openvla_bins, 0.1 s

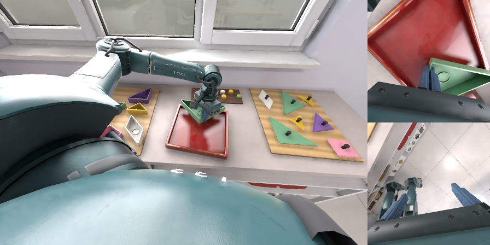R 461 235 84, 0 64 77, 77 49 -41, 110. L 95 -20 612, 0 65 76, -54 -64 54, 2. Base. Head 40 50. Camera 525, 0 -64 -77

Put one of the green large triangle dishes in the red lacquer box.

128 128 128 128 128 128 255 128 129 129 128 128 128 0 128 128 128 128 128
